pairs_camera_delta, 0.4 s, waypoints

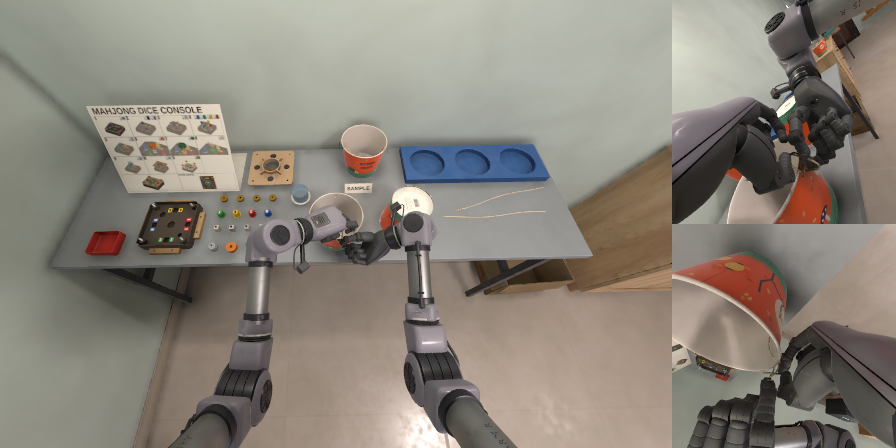R 9 55 712, -99 -5 -10, -10 61 79, 0, tips 14 42 109, 21 50 110, 5 45 64, -12 42 57, -28 40 52. L 19 24 711, 32 21 92, -82 55 16, 5, tips 16 -32 108, 22 -61 110, 5 -43 75, -11 -40 67, -27 -38 59. Base. Head 0 62. Camera 1596, 0 -47 -88

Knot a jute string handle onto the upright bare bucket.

R: position x=+0 y=+0 z=+0 thumb thumb_x=+2 thumb_y=+5 thumb_z=-3 index index_x=-1 index_y=-5 index_z=-3 middle middle_x=+0 middle_y=+0 middle_z=+0 ring ring_x=+0 ring_y=+0 ring_z=+0 little little_x=+0 little_y=+0 little_z=+0 | L: position x=+3 y=+1 z=+9 rotation rx=+0.8 ry=+0.7 rz=-0.3 grip=-1 thumb thumb_x=+0 thumb_y=+0 thumb_z=+0 index index_x=+0 index_y=+0 index_z=+0 middle middle_x=+0 middle_y=+0 middle_z=+0 ring ring_x=+0 ring_y=+0 ring_z=+0 little little_x=+0 little_y=+0 little_z=+0 | base forward=+0 left=+0 turn_left=+0.0
